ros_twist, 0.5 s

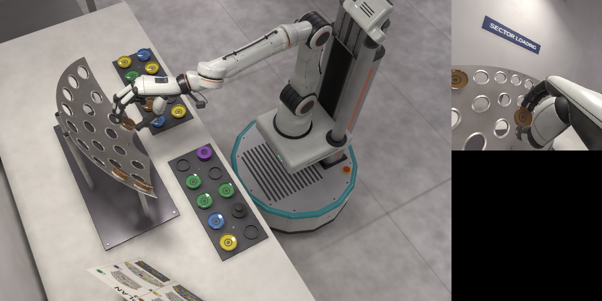R 737 4 1074, 69 5 -72, 65 -46 60, 46, tips 21 32 176, 34 99 178, 9 99 177, -15 61 79, -31 59 72. Base. Camera 887 903 2254, -26 -47 -84, -88 48 0

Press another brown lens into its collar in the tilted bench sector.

twist: {linear: {x: 0.124, y: -0.069, z: 0.045}, angular: {x: 0.19, y: -0.38, z: -0.41}}
gripper: {position: 0.031}
thumb: {thumb_x: 0.000, thumb_y: 0.000, thumb_z: 0.000}
index: {index_x: 0.000, index_y: 0.000, index_z: 0.000}
middle: {middle_x: 0.000, middle_y: 0.000, middle_z: 0.000}
ring: {ring_x: 0.000, ring_y: 0.000, ring_z: 0.000}
little: {little_x: 0.000, little_y: 0.000, little_z: 0.000}
cmd_vel: {linear: {x: 0.000, y: 0.000}, angular: {z: 0.000}}
